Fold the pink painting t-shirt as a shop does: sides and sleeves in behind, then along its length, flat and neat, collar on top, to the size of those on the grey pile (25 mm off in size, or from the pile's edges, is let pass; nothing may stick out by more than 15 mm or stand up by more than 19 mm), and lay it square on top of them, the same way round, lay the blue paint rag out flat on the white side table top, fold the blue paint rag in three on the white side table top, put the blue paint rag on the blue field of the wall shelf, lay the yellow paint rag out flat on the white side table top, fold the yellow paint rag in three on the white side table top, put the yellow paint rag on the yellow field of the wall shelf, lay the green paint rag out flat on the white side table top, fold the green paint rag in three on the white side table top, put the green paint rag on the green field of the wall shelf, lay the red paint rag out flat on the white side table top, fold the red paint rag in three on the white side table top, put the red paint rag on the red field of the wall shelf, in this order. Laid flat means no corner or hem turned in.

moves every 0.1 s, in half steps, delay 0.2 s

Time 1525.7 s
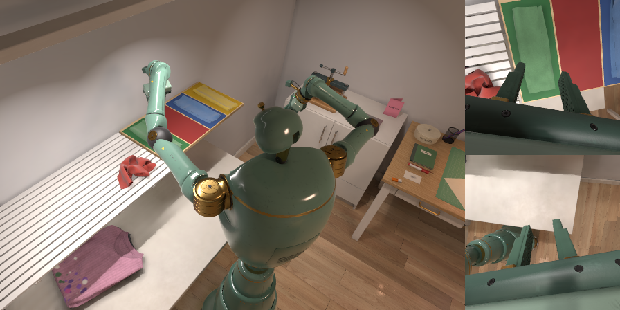C544 R579734561452587513527500596030e666715526 L434727558482594529585500553049e454707478

B508460568
B509458572
B509457573
B509458571
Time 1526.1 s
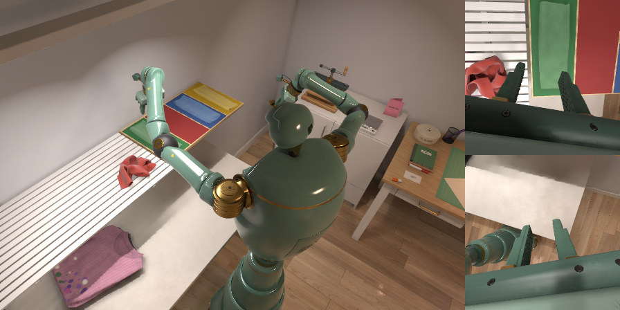C544 R570734572450587505509500600030e661715552 L428726543477594525574500567049e461707468

B509459569
B507464561
B506470551
B505476541
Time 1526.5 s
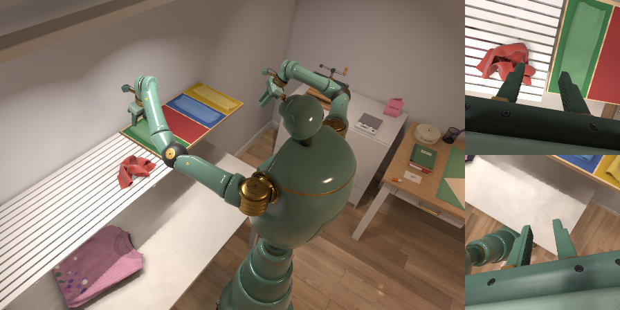C544 R555734583450587494487500599030e648715583 L422726523472594520558500582049e471707457

B503483528
B501491514
hold
hold
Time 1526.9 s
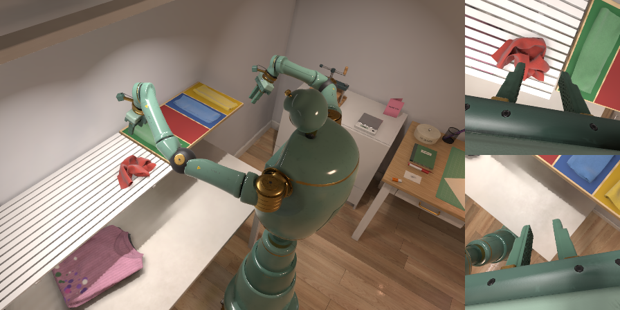C544 R545734587452587487475500597030e638715599 L421727512470594516547500588049e478707452

hold
hold
hold
hold
